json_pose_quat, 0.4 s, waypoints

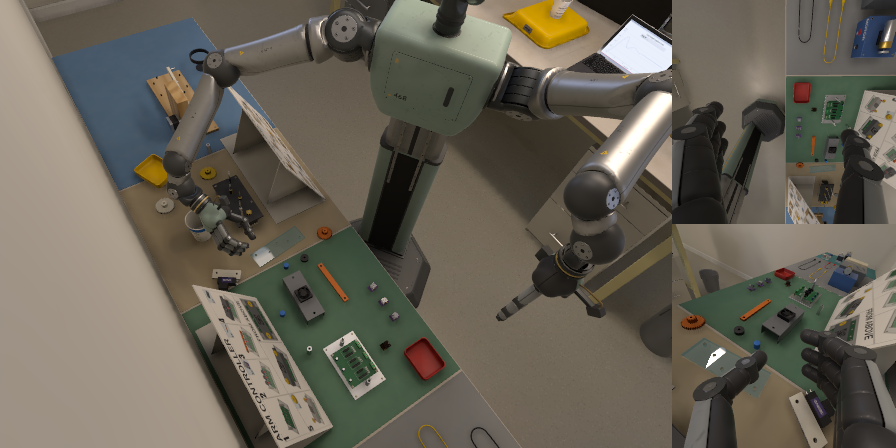R 523 -330 995, 15 90 -41, 96 -3 28, 38, tips 0 -28 145, 23 27 147, 0 27 146, -23 27 147. L 560 363 1327, 0 0 -100, 77 -63 0, 126, tips 0 76 145, 23 -74 147, 0 -74 147, -23 -74 147. Base. Camera 1077 73 2160, -52 -14 -84, -38 92 8
{"right": {"position": [0.523, -0.330, 0.995], "rotation": [0.284, -0.549, -0.634, -0.464], "gripper": 0.038, "thumb": [0.000, -0.028, 0.145], "index": [0.023, 0.027, 0.147], "middle": [0.000, 0.027, 0.146], "ring": [-0.023, 0.027, 0.147]}, "left": {"position": [0.560, 0.363, 1.327], "rotation": [0.001, 0.904, 0.429, 0.000], "gripper": 0.126, "thumb": [0.000, 0.076, 0.145], "index": [0.023, -0.074, 0.147], "middle": [0.000, -0.074, 0.147], "ring": [-0.023, -0.074, 0.147]}, "base": [0.000, 0.000, 0.000]}

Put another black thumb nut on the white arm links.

{"right": {"position": [0.504, -0.228, 0.966], "rotation": [0.212, -0.384, -0.838, -0.325]}, "left": {"position": [0.559, 0.363, 1.327], "rotation": [0.001, 0.904, 0.429, -0.001]}}
